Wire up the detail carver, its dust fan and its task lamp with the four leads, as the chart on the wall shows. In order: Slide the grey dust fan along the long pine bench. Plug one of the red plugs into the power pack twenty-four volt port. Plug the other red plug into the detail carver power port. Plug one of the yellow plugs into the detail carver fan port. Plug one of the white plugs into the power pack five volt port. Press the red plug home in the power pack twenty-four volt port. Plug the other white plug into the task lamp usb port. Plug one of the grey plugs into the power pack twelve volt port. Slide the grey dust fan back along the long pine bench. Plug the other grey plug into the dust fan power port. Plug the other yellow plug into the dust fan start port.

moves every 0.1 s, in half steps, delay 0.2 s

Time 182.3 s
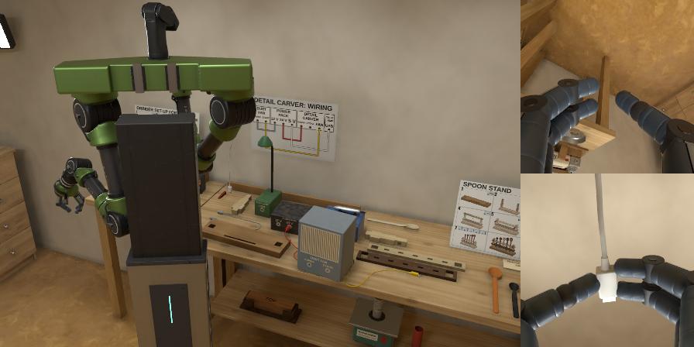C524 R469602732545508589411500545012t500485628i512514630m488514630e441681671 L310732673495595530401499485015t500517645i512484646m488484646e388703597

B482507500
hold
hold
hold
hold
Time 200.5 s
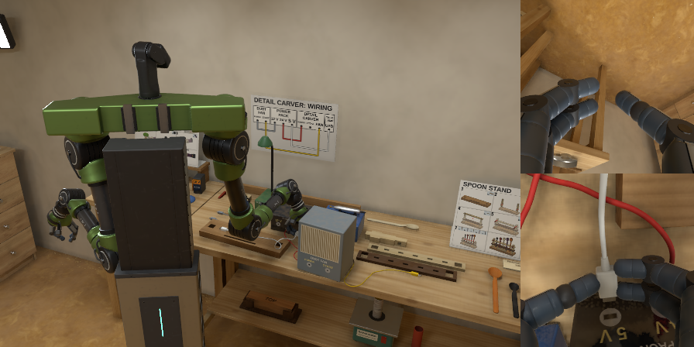C524 R547783708493599508408490538012t500485628i512514630m488514630e492727635 L307757664495595531401500485015t500517645i512484646m488484646e384728588

R504496515502500494500i500493497m500492496
R504496515502500494500
R504496511
hold
hold
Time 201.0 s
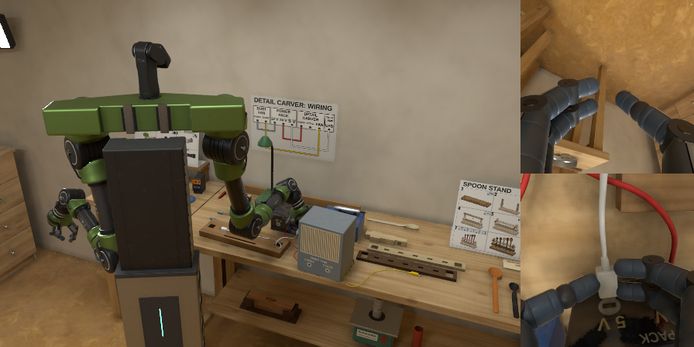C524 R549782711496600509408493538012t500485628i512514630m488514630e492726637 L307757664495595531401500485015t500517645i512484646m488484646e384728588

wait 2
R500498500
hold
R501500503
R500500504
R502498505
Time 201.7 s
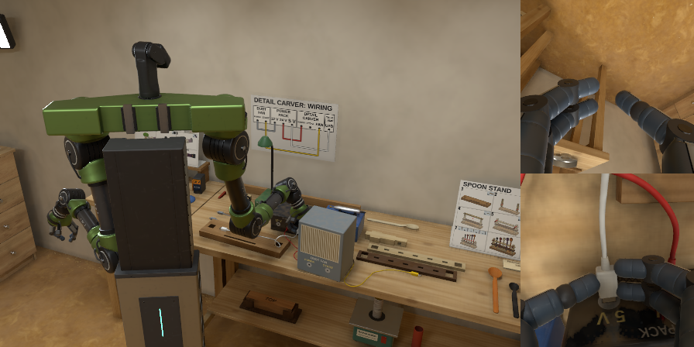C524 R549782712497600509408493538012t500485628i512514630m488514630e492726637 L307757664495595531401500485015t500517645i512484646m488484646e384728588

R501498507
hold
hold
hold
hold
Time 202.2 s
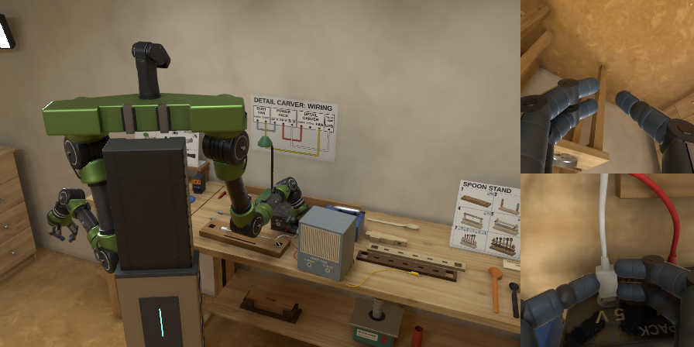C524 R549782712497600509408493538012t500485628i512514630m488514630e493726638 L307757664495595531401500485015t500517645i512484646m488484646e384728588

R500498500
R499498497
R500500496
hold
hold
R500500496
